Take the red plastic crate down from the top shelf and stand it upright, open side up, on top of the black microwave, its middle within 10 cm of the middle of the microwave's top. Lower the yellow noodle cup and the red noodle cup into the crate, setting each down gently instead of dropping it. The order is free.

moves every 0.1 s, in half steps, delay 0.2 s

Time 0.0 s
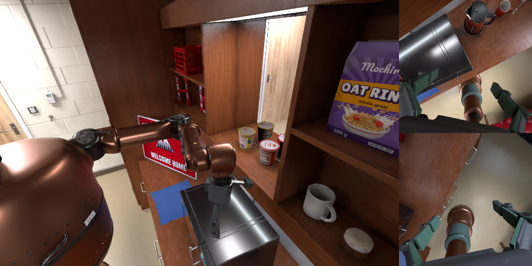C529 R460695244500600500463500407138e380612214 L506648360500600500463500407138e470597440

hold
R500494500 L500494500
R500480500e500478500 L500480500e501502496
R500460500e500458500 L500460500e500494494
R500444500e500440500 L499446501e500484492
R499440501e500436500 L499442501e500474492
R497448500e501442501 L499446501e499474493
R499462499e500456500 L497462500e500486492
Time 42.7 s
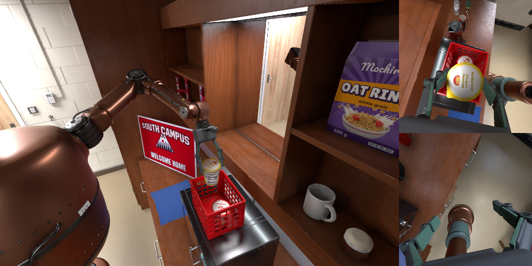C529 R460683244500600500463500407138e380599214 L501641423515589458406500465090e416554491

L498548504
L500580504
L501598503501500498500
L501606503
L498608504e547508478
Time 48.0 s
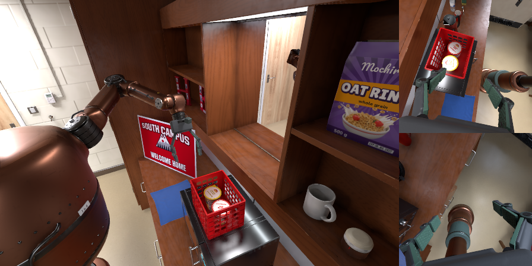C529 R460682244500600500463500407138e380599213 L475634435516589458406501466107e384560499

hold
hold
hold
hold
hold
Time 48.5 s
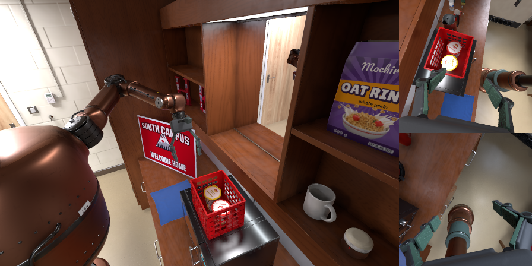C529 R460683244500600500463500407138e380599214 L474634435515590458406500466107e384560499

hold
hold
hold
hold
hold
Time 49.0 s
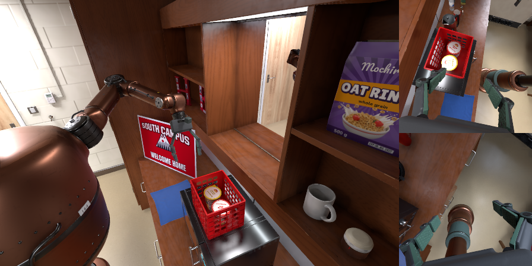C529 R460683244500600500463500407138e380599214 L474634435515590458406500466107e384560499

hold
hold
hold
hold
hold
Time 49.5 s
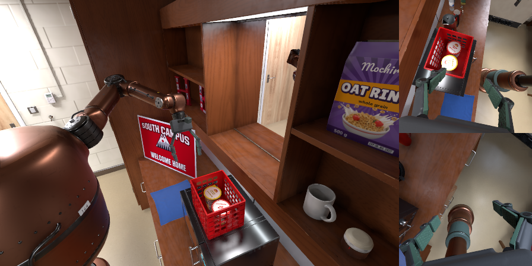C529 R460683244500600500463500407138e380599214 L474634435515590458406500466107e384560499

done
